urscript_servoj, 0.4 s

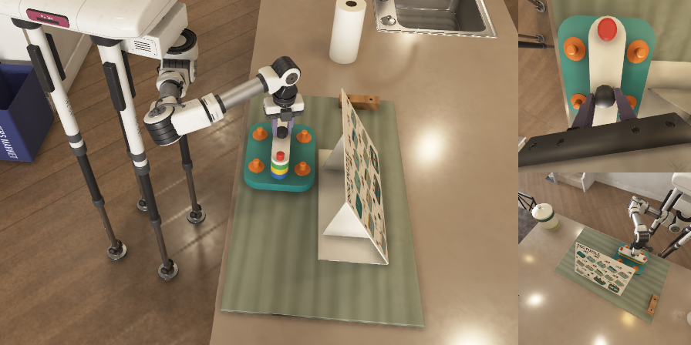R joints 76 100 -70 117 -72 103 105, 630 -116 138, 0 -1 -100, 87 49 -1, 35. Torso joints 635. Base. Camera 907 -1192 1226, -20 62 -76, 95 32 1
servoj([1.3280, 1.7508, -1.2266, 2.0343, -1.2559, 1.7986, 1.8317])
rq_move(174)
set_torso([0.635])
set_base([0.000, 0.000, 0.0000])

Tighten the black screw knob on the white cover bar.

servoj([1.3589, 1.8358, -1.2766, 2.0321, -1.2002, 1.7052, 2.4442])
rq_move(182)
set_base([0.000, 0.000, -0.0001])
